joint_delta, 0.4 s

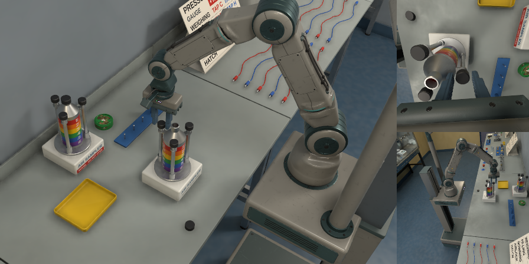R joints -23 27 -8 109 5 45 -85, 516 135 240, 0 0 -100, 99 13 0, 34. Torso joints 614. Base. Camera -51 996 1249, 32 -63 -71, -85 -52 8

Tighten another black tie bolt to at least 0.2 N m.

R604498629500418500076500 B500500500
